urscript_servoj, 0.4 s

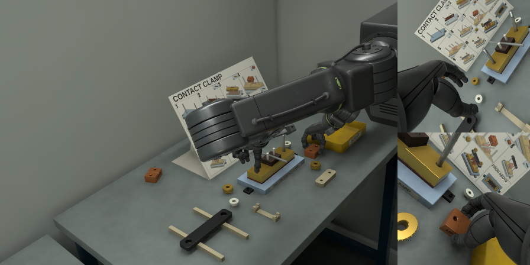R joints 64 45 -123 112 1 -62 112, 410 -174 20, 3 0 -100, 100 -1 3, 34, tips 13 15 104, 20 62 105, 5 62 105, -9 36 47, -18 35 43. L joints 83 66 -121 136 17 -52 79, 394 182 162, 4 -1 -100, -94 35 -4, 44, tips 13 -11 105, 20 -68 105, 5 -67 106, -9 -34 55, -18 -33 50. Torso joints 873. Base. Camera -259 972 832, 64 -60 -48, -72 -68 -11
servoj([1.1221, 0.7921, -2.1424, 1.9631, 0.0155, -1.0855, 1.9634]) # right
rq_move(146) # right
set_thumb([0.013, 0.015, 0.104]) # right
set_index([0.020, 0.062, 0.105]) # right
set_middle([0.005, 0.062, 0.105]) # right
set_ring([-0.009, 0.036, 0.047]) # right
set_little([-0.018, 0.035, 0.043]) # right
servoj([1.4535, 1.1499, -2.1089, 2.3748, 0.3042, -0.9109, 1.3783]) # left
rq_move(116) # left
set_thumb([0.013, -0.011, 0.105]) # left
set_index([0.020, -0.068, 0.105]) # left
set_middle([0.005, -0.067, 0.106]) # left
set_ring([-0.009, -0.034, 0.055]) # left
set_little([-0.018, -0.033, 0.050]) # left
set_torso([0.873])
set_base([0.000, 0.000, 0.0000])

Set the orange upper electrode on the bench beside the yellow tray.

servoj([1.1247, 0.7890, -2.1400, 1.9639, 0.0207, -1.0881, 1.9610]) # right
rq_move(193) # right
set_thumb([0.015, 0.042, 0.097]) # right
set_index([0.018, 0.050, 0.102]) # right
set_middle([0.004, 0.049, 0.101]) # right
rq_move(115) # left
set_little([-0.017, -0.033, 0.050]) # left
set_base([0.000, 0.000, 0.0005])
